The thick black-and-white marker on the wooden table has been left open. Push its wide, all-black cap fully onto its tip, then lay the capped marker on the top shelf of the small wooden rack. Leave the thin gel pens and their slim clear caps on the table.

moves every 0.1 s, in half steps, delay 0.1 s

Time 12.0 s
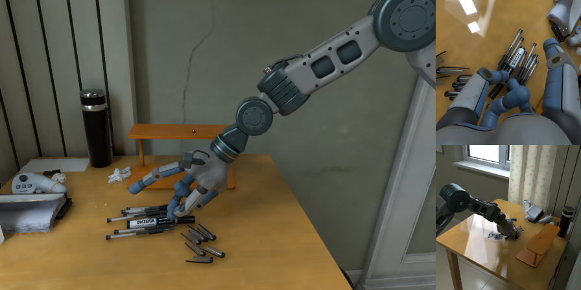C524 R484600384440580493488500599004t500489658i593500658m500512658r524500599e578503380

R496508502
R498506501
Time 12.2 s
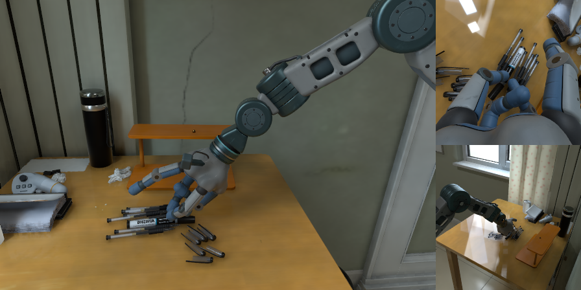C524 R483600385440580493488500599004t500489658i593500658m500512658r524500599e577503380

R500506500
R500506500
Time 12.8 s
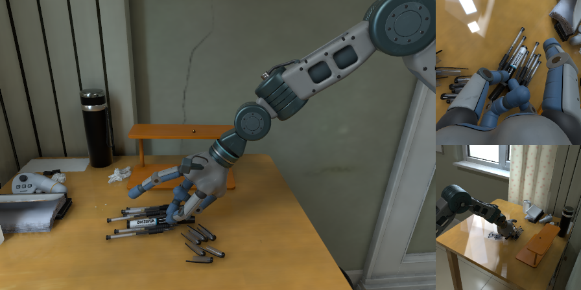C524 R483602385440580493488500599004t500489658i593500658m500512658r524500599e577504380

R500498500t500498500
Rt500497500m500500499
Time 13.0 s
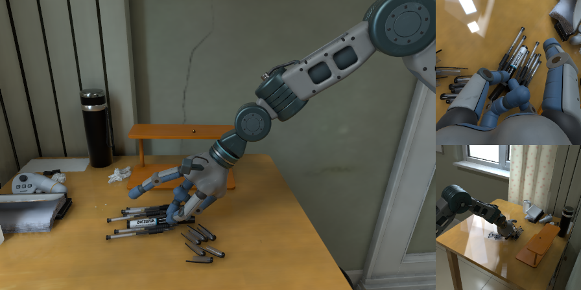C524 R483603385440580493488500599004t500489657i593500658m500512658r524500599e577504380

hold
R500500500t500500499
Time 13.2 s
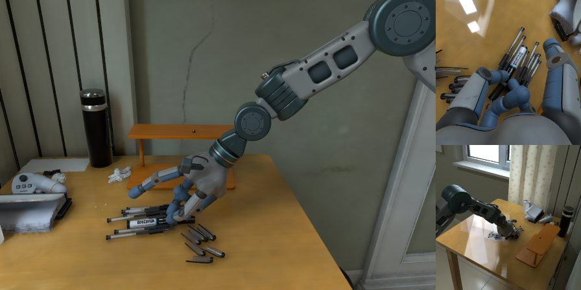C524 R483602385440580493488500599005t500488658i593500658m500512658r524500599e577504380

Rt500501500
Rm500500501
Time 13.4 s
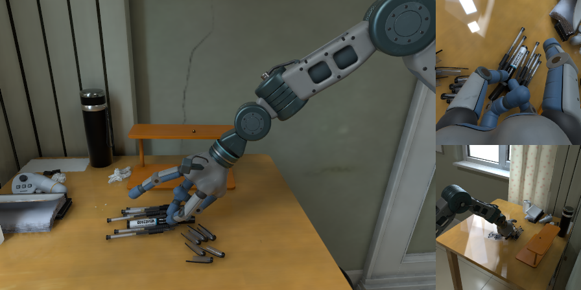C524 R483602385440580493488500599006t500487657i593500658m500512657r524500599e577504380

hold
hold
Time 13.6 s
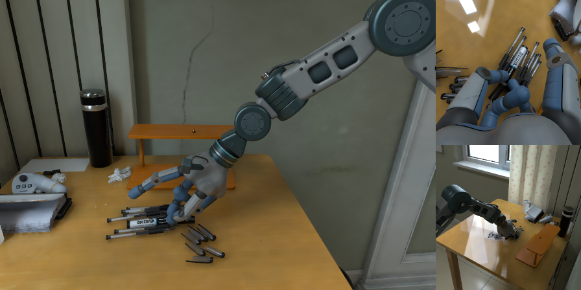C524 R483602385440580493488500599005t500488657i593500658m500512657r524500599e577504380

R501504502
R510504502
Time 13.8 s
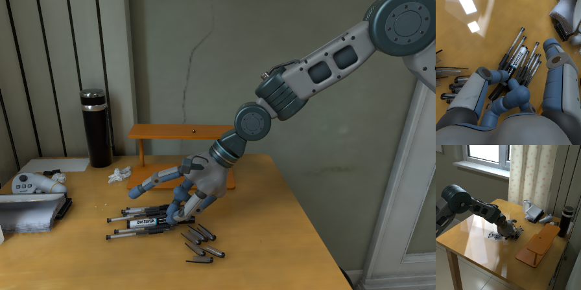C524 R483602385440580493488500599005t500488657i593500658m500512658r524500599e577504380

R524502505
R540500507m500500499
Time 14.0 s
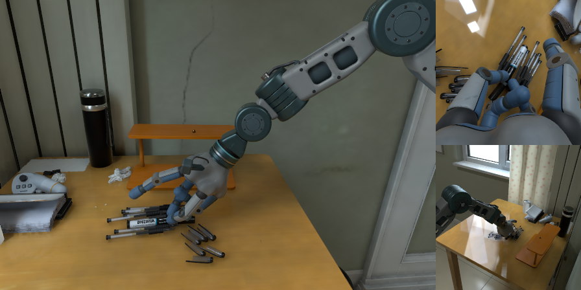C524 R484603385440580493488500599005t500488657i593500658m500512658r524500599e577504380

R554500510
R562500513t500501501
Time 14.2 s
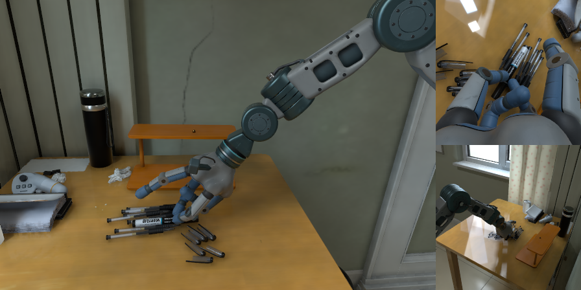C524 R488603385440580493488500599005t500488657i593500658m500512658r524500599e579502381

R564500512m500499499
R564500512t500501500
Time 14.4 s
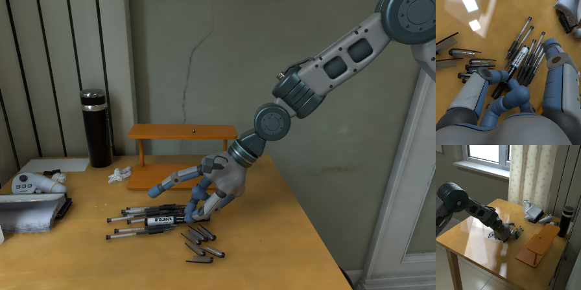C524 R494603387440579493489500599005t500488658i593500658m500512657r524500599e583499382

R565502510t500501499m500499500
R565502505t500501498m500500501
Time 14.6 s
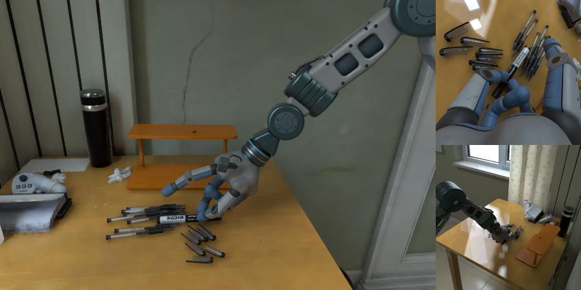C524 R501603388440579493489500599004t500489658i593500658m500512657r524500599e587496383

R564502504t500500498
R564500504m500499502
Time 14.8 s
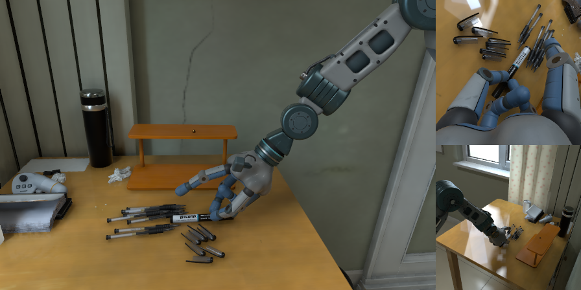C524 R508603389440579493488500599004t500489657i593500658m500512657r524500599e590494384

R564500504m500499501
R556500505t500499501m500498500
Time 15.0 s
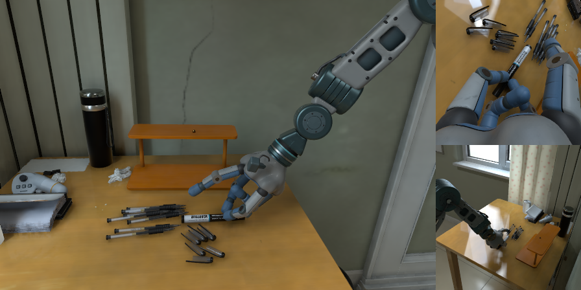C524 R515603389440579493488500599004t500489656i593500658m500512658r524500599e594492385

R545500503m500499498
R529500501t500500501m500500498
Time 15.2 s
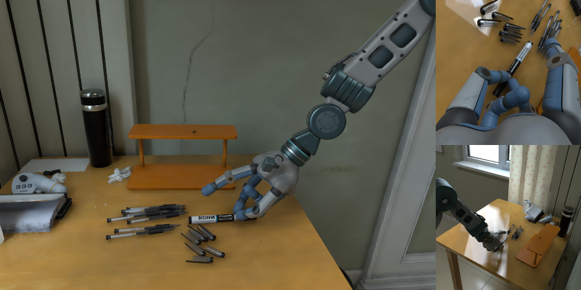C524 R521603389440579493489500599004t500488656i593500658m500511659r524500599e598490386

R513500501
R503500501t500501501
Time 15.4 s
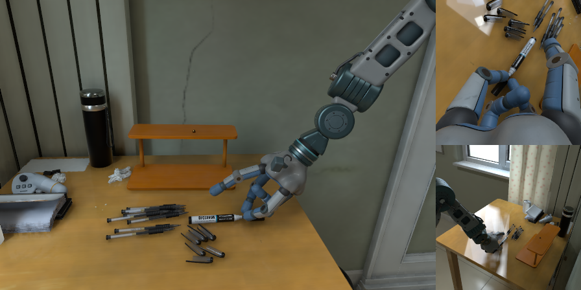C524 R525602389440579493488500599004t500488657i593500658m500511657r524500599e600489387

hold
hold
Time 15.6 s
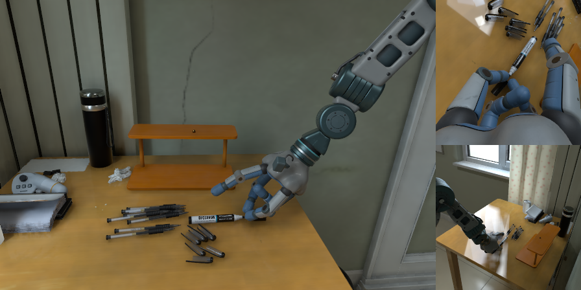C524 R525603389440580493488500599004t500488658i593500658m500511657r524500599e600489387

Rt500498500m500502501
Rt500490499m500507500
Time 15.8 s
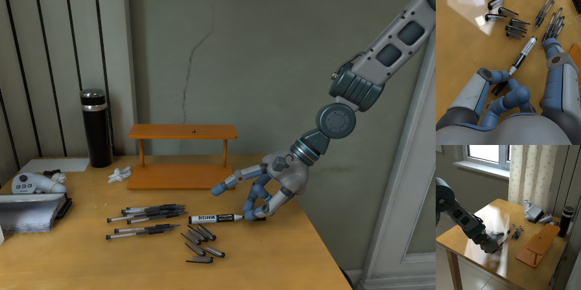C524 R525602389440580493488500599004t500489658i593500658m500511657r524500599e600489387

Rm500507500
Rt500489499m500507500
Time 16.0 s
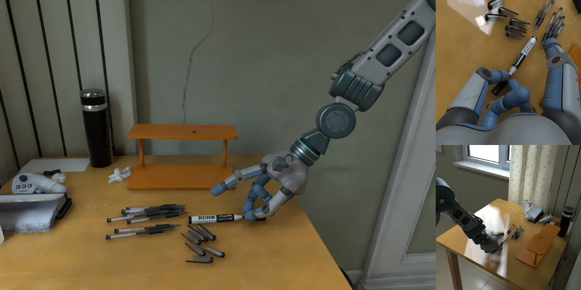C524 R525603389440580493488500599009t500486658i593500658m500513657r524500599e600489387

Rt500492500m500508500
Rm500508501
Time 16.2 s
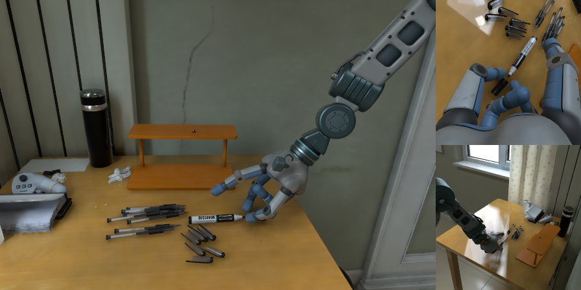C524 R525603389440580493488500599021t500479657i593500658m500518657r524500599e600489387

hold
Rm500504500
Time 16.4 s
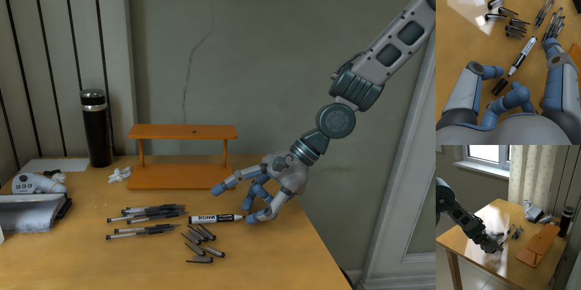C524 R525603389440580493488500599030t500474657i593500658m500523657r524500599e600489387

hold
hold
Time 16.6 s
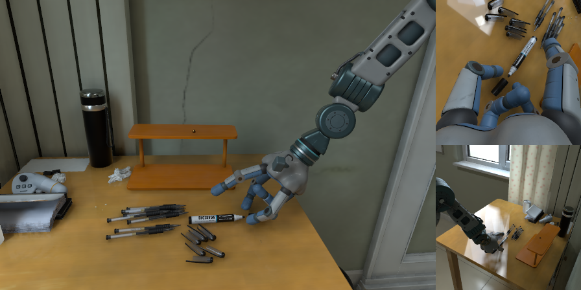C524 R525603389440580493488500599034t500473657i593500658m500526658r524500599e600489387

R513502501501504497500
R527504502501508497500
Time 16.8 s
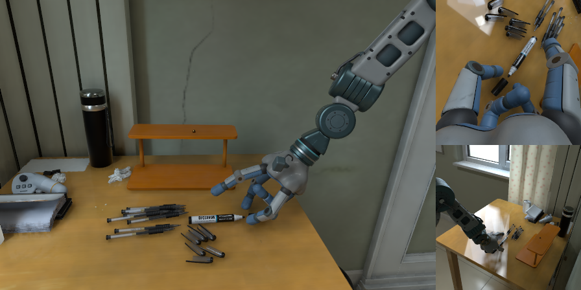C524 R526603390440580493489500599034t500473657i593500658m500526657r524500599e600489387

R530504498501508497500
R528504499501508497500
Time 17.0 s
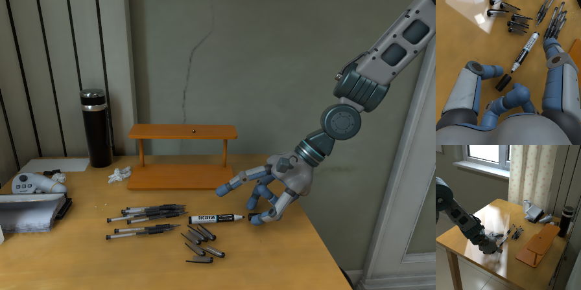C524 R529603390441580495492500600034t500473657i593500658m500526657r524500599e601488386

R523504499498508496500
R517502499499506498500
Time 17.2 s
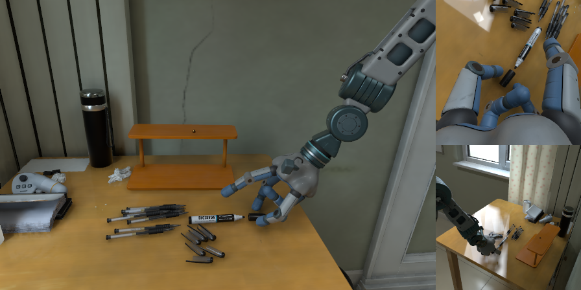C524 R532604390442581497495500600035t500473657i593500658m500527657r524500599e602487385

hold
R502500499
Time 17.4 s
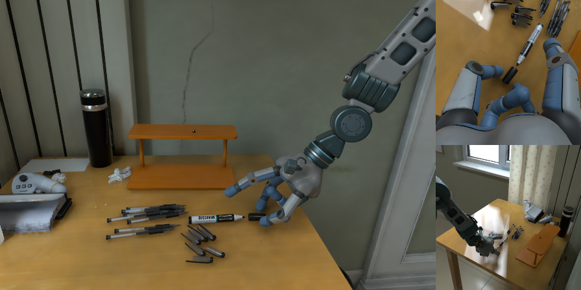C524 R533604390442581498497500600035t500473657i593500658m500527657r524500599e603486384

hold
hold
Rt500513500m500493501
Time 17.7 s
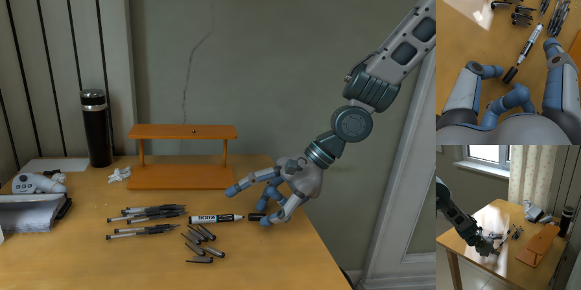C524 R533604390442581498497500600035t500473657i593500658m500527657r524500599e603486384

hold
Rm500493501
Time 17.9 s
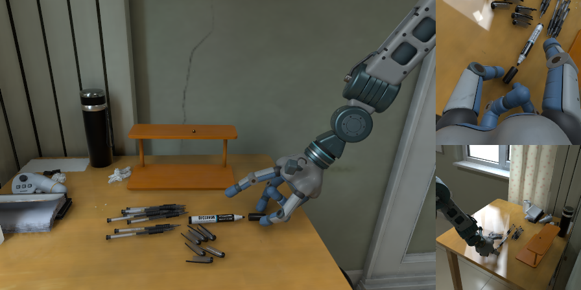C524 R533604389442581498497500600025t500480658i593500658m500524658r524500599e603486384

Rm500491499
Rm500493499
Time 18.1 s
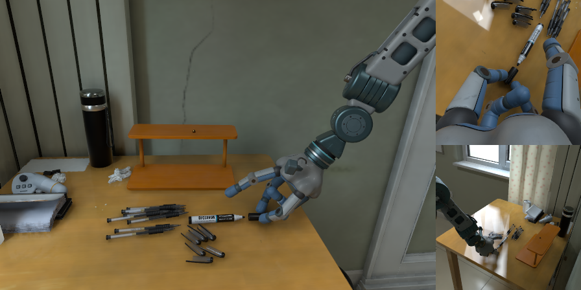C524 R533604389442581498497500600015t500486657i593500658m500520658r524500599e603486384

hold
Rt500501500m500494499
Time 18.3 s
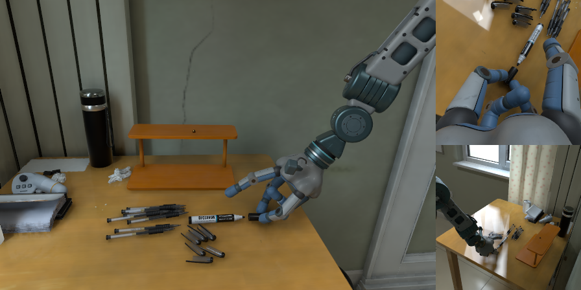C524 R533604390442581498497500600012t500486658i593500658m500516658r524500599e603486384

Rt500502500m500492498
Rt500503499m500490496
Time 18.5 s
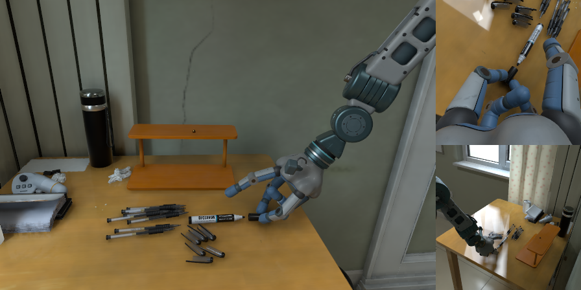C524 R533604390442581498497500600011t500485658i593500658m500515659r524500599e603486384

Rt500504498m500490495
Rt500506497
